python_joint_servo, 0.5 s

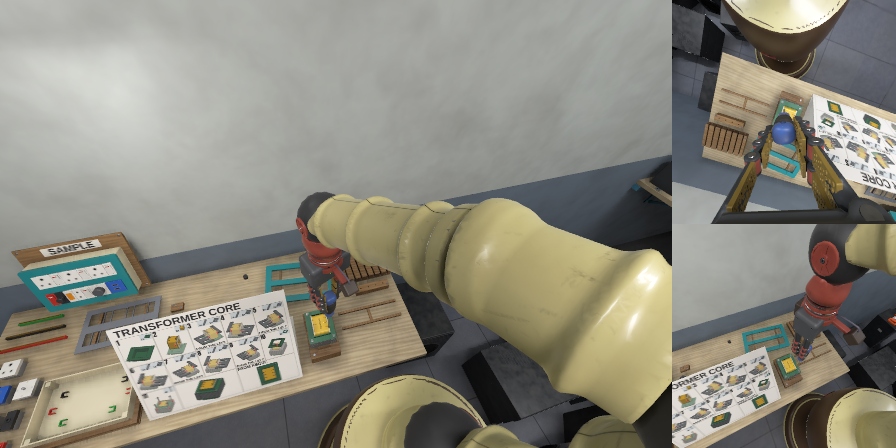R joints -21 -21 25 121 0 55 -2, 350 125 1079, 0 -1 -100, -40 92 0, 31. Torso joints 198. Base. Camera 49 175 1687, 64 -15 -75, -22 -97 0
arm.servo_j([-0.373, -0.359, 0.430, 2.106, -0.004, 0.968, -0.034])
arm.gripper.move(0.031)
torso.move(0.198)
base.move(0.000, 0.000, 0.000)

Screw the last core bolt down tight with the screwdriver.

arm.servo_j([-0.406, -0.278, 0.431, 2.024, -0.004, 0.959, -0.805])
arm.gripper.move(0.025)
